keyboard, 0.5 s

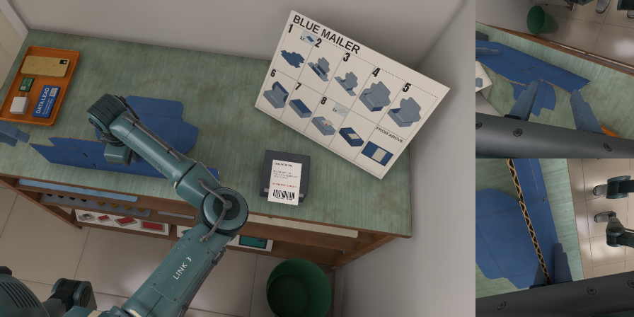R -248 851 376, 0 100 0, -14 0 -99, 3. L -511 797 396, 57 82 -8, -81 58 11, 50. Base. Camera 984, 1 92 40, 100 -1 0

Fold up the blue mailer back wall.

R> a3 f4 s24 i15 l2 x3
